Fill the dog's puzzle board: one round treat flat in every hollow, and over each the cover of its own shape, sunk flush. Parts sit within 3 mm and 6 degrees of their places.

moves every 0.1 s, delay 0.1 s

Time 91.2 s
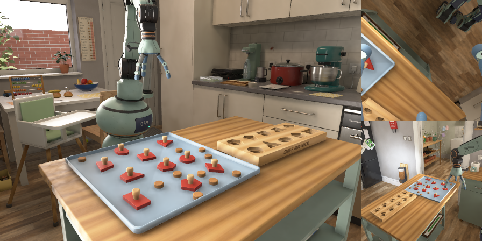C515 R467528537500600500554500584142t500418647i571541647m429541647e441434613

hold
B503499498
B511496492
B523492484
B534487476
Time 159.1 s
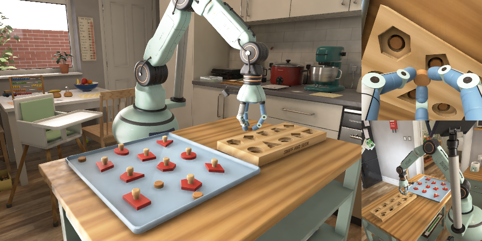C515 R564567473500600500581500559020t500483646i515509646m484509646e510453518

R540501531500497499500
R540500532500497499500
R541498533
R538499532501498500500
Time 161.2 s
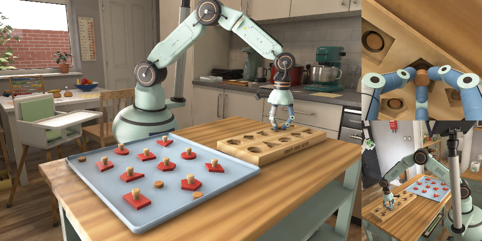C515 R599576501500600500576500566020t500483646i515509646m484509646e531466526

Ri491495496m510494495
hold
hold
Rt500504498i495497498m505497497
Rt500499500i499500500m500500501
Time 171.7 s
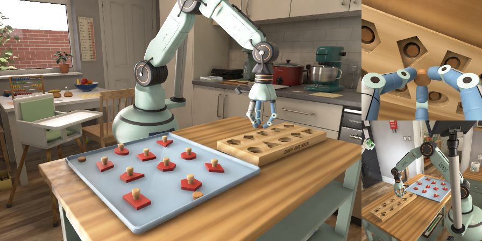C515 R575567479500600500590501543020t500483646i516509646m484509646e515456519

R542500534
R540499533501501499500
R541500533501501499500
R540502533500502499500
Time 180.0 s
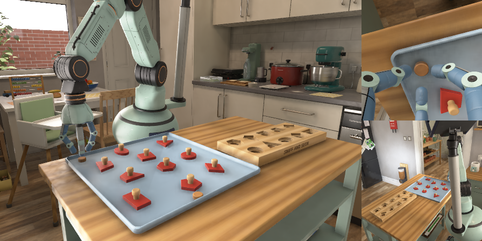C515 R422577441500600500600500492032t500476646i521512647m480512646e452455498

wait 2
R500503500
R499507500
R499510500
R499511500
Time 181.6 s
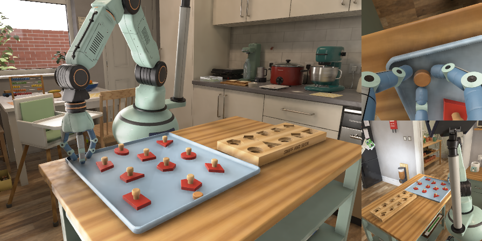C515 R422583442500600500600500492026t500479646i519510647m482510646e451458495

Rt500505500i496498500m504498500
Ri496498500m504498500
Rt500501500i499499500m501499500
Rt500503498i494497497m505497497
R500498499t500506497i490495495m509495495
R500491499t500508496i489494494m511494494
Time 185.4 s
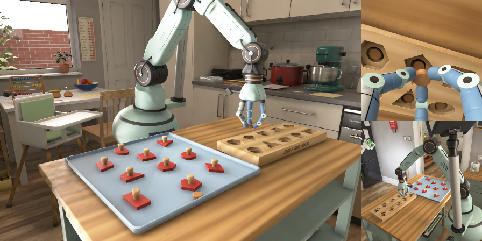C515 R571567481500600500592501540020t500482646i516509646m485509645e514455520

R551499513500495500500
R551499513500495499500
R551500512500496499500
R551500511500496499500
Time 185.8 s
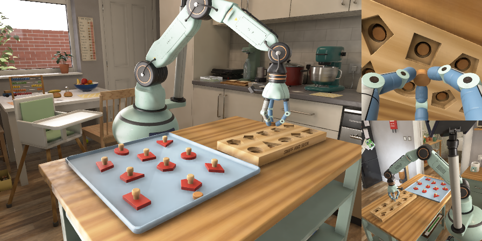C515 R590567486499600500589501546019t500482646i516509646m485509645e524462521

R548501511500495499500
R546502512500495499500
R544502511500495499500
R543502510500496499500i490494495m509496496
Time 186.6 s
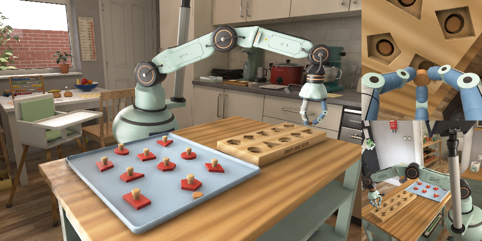C515 R629569495499600500582500557019t500482646i516509646m485509645e549496524

R501508501
R499504500
hold
hold
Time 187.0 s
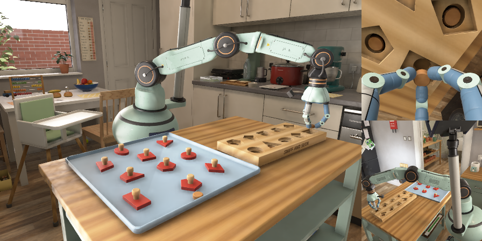C515 R630572495500600500582500557019t500482646i516509646m485509645e549496524

hold
R500503501
R499507502
R499508501
R500506500
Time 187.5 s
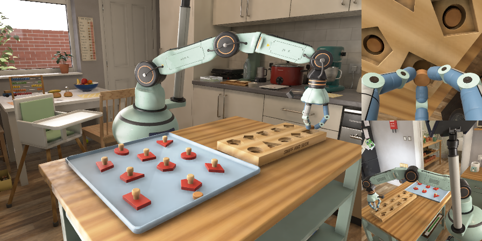C515 R630574495500600500582500557019t500482646i516509646m485509645e549496524

R500505500
R500503500
hold
hold
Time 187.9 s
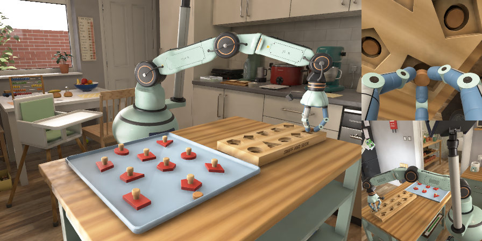C515 R630576495500600500582500557019t500482646i516509646m485509645e549496524

Rt500506497i492496496m506496497
Rt500502499i497498499m502499499
Rt500499500i501500500m499501500
Rt500497500i503501500m498502500
Rt500497500i503501500m498502500
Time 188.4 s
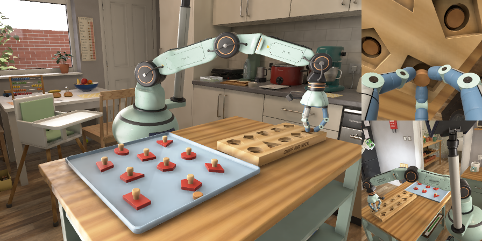C515 R630576495500600500582500557021t500482646i517509646m484509646e549496524

Ri502501500m498501500
Rt500498500i501501500
R500501500i501501500
Rt500498500i501501500m499501500
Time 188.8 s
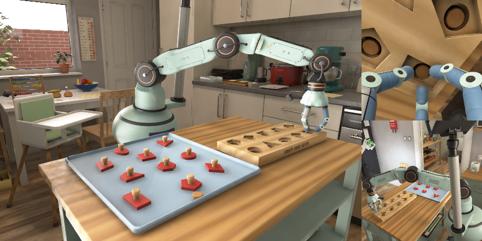C515 R630576495500600500582500557027t500479646i519510646m482511646e549496524

Rm499501501
hold
R500499500i501501501
R500494500m499500500
R499488500m499500500
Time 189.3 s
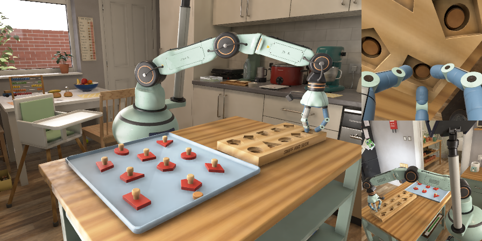C515 R630576495500600500582500557030t500477646i520511646m481512647e549496524

R494481498500499500500
R487477493
R477481484
R467488477500499500500
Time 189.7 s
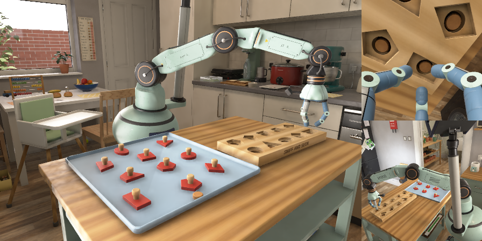C515 R626567493500600500582500558031t500477646i521512647m480512646e545487523

R460493470
R458497467500499501500
R458498467500499501500
R458498468
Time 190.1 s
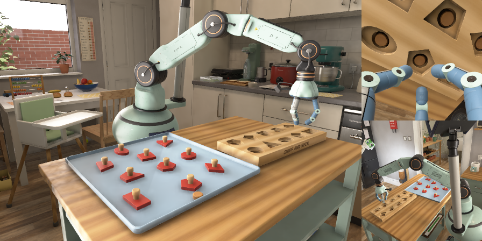C515 R609565480500600500581500559031t500477646i521512647m480512646e533474517

R458498467500499500500
R459499467500498501500
R458498466
R459497467500499501500
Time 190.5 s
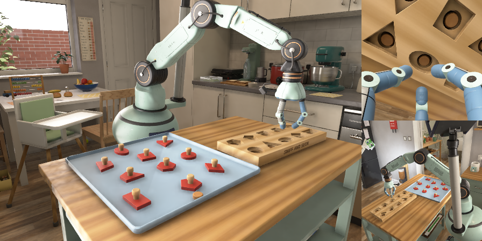C515 R592564468501600500580499560031t500477646i521512647m480512646e526469513

R458498467500499500500
R458500466499499500500t500499500m499501500
R458501467
R458502468500499501500
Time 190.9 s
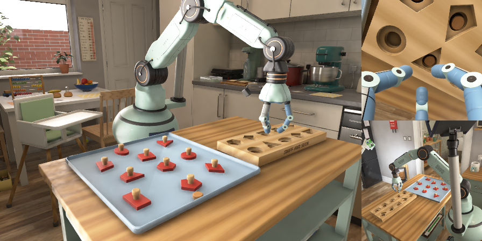C515 R572564451501600500579500562032t500476646i521512647m479512646e514464506

R457503469500498501500
R457503469
R459501469500499500500
R460500469500499500500
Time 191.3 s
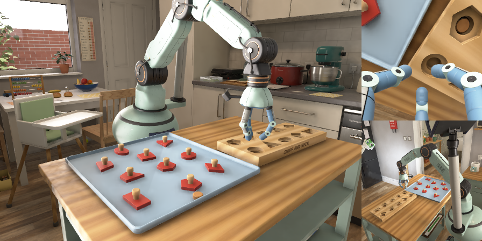C515 R553565438500600500577500563032t500476646i521512647m479513647e506464500

R460499469
R458499469499499501500
R459500469
R459500469500499500500
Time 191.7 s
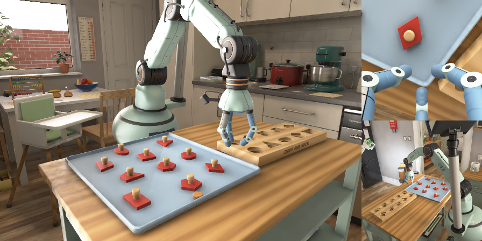C515 R535565424500600500576500565032t500476646i521512647m479513647e499465494

R459499468500498500500
R459499467
R462503469
R466508473499499501500
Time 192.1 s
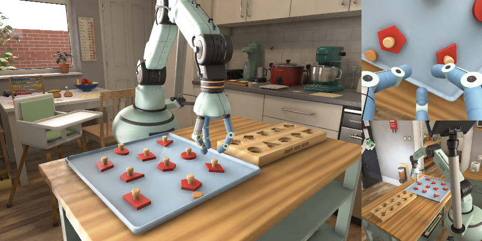C515 R519564412501600500575499566032t500476646i521512647m479513647e493469488

R476514481
R486518489
R493517495500500500500
R498513498
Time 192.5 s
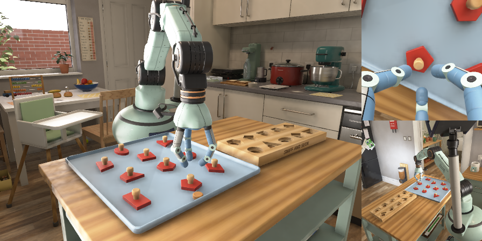C515 R507571403500600500574500567032t500476646i521512647m479513647e489476481

R500508499
hold
hold
hold
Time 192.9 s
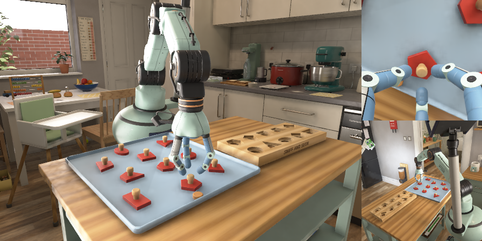C515 R507574402500600500574500567032t500476646i521512647m479513647e489477480

R500504500
R500509500
R500512500
R500511500
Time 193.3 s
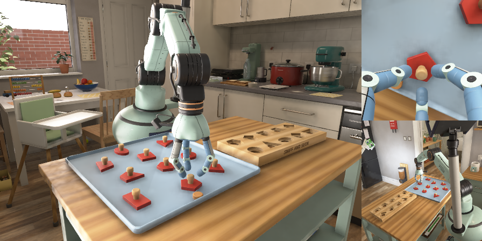C515 R507577402500600500574500567032t500476646i521512647m479513647e489478480

R500508499
R500505499
hold
R499501500
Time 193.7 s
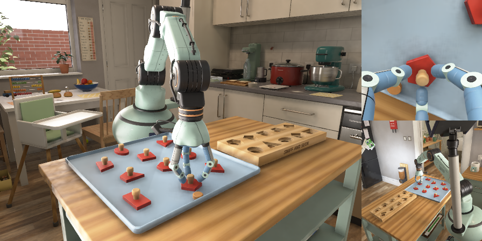C515 R507579402500600500574500567032t500476646i521512647m479513647e489480479

hold
R500500500
Rt500504500i495497499m504497500
hold
Ri495497500m504497500
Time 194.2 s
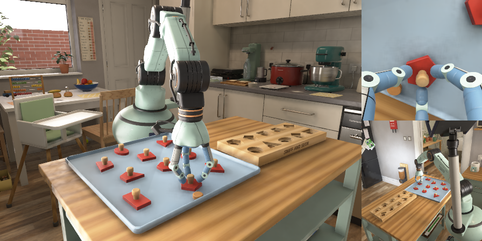C515 R507579402500600500574500567026t500479646i517510646m481511647e489480479

Rt500504500i496498500m504498500
Ri496498500m504498500
Rt500504501i495498500m504498500
Rt500504501i496498500m505497500
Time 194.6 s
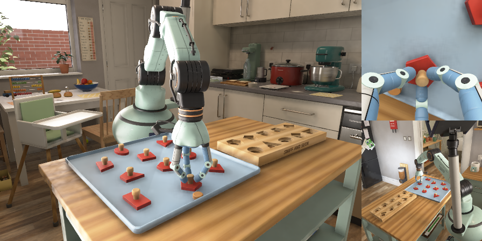C515 R507579402500600500574500567018t500482646i514508647m485509647e489480479

Rt500505500i498499500m502499500
Rt500503498i495497497m505497497
Rt500507496i490494494m510494494
Rt500510494i486491491m515491491
Ri487492492m514492492
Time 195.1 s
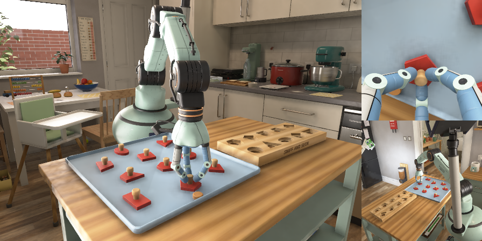C515 R507579402500600500574500567014t500484647i512507647m487508647e489480479

hold
hold
R500495500m513493493
R501488500
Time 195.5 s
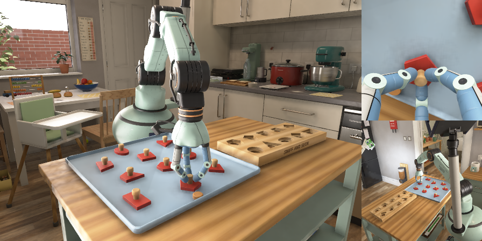C515 R507579402500600500574500567013t500484646i511506646m487507646e489479479

R501480501
R502475503
R509471509500501500500
R518471516500502500500
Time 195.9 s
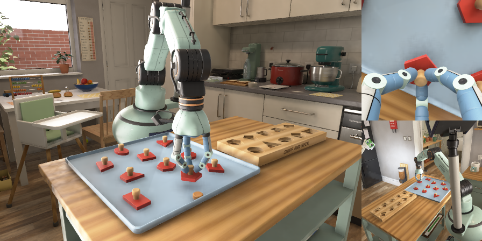C515 R507572403500600500574500567013t500484646i511506646m487508646e489476481

R530480523500503500500
R538491528500503500500
R542496531501504500500
R543498531501504500500
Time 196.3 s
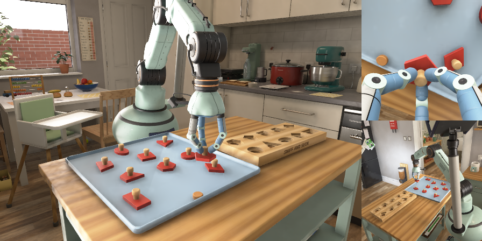C515 R522563414500600499578500563013t500484646i511506646m487508646e495467491

R542499531500504500500
R541500530500504500500
R541500530501504500500
R542500531501504500500
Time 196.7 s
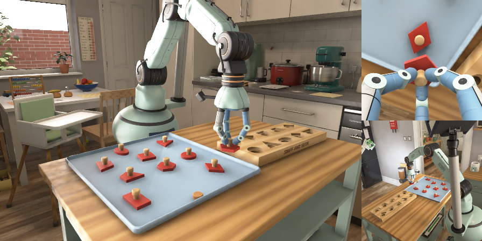C515 R538562425500600499581501559013t500484646i511506646m487508646e501464496

R542499532500504499500i487493493m512492492
R540500532500503499500
R540500532501503500500
R540500532501504500500
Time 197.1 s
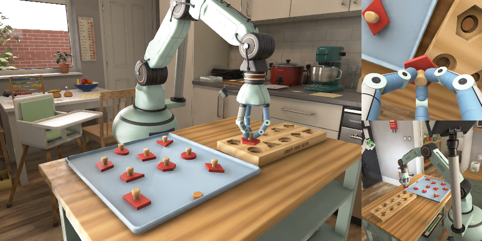C515 R558562441500600500584501554013t500484646i511506646m487507646e511463503

R540500532500504499500
R540500532500504499500
R540501533500504500500
R540502533500504500500
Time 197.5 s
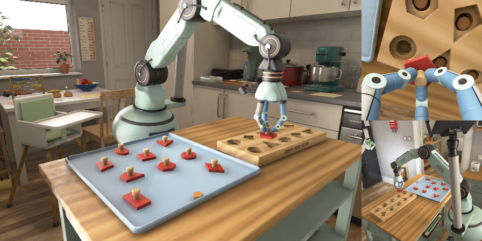C515 R574562453500600500587500549013t500484646i511506646m487507646e516464508

R540502533501504499500
R542500533501504499500
R542500532500504500500
R542500531500504500500
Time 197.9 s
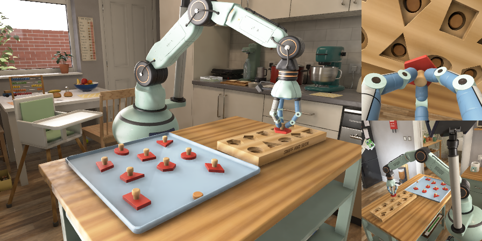C515 R591563467500600500590500543013t500484646i511506646m487507646e525468513

R538502529500503499500
R533505525500503499500
R525510518
R516515512
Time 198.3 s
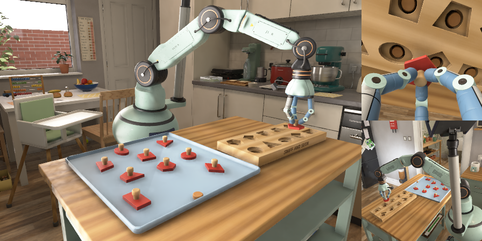C515 R608564480500600499592501539013t500484646i511506646m487507646e534475518

R508515506501501499500
R503512501
R500506499
hold
